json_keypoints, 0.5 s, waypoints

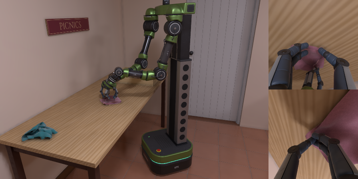R 631 -54 39, 26 -18 -95, -77 55 -31, 0, tips 0 -1 145, 12 4 146, -12 4 147. L 587 115 82, 0 -11 -99, 100 5 -1, 26, tips 0 22 145, 12 -21 146, -12 -21 146. Base. Camera 878 1699 726, -28 -90 -34, -95 31 -3
{"right": {"points": [599.7, -32.4, 152.6, 638.3, -59.1, 41.7, 622.8, -48.1, 35.4], "thumb": [0.0, -1.3, 145.3], "index": [11.5, 4.4, 146.5], "middle": [-11.5, 4.3, 146.6]}, "left": {"points": [587.4, 128.0, 201.7, 610.1, 116.4, 82.2, 564.2, 114.0, 82.6], "thumb": [0.0, 22.3, 145.2], "index": [11.5, -20.9, 146.2], "middle": [-11.5, -20.8, 146.1]}, "base": [0.0, 0.0, 0.000]}

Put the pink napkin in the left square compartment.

{"right": {"points": [611.1, -52.2, 149.8, 643.8, -79.6, 37.1, 629.0, -67.3, 31.7], "thumb": [0.0, 9.8, 139.6], "index": [11.5, -4.6, 142.3], "middle": [-11.5, -4.6, 142.4]}, "left": {"points": [621.2, 93.6, 196.3, 644.5, 82.8, 76.8, 598.0, 80.1, 77.1], "thumb": [0.0, 22.6, 145.1], "index": [11.5, -21.4, 146.2], "middle": [-11.5, -21.5, 146.0]}, "base": [0.0, -0.2, 0.000]}
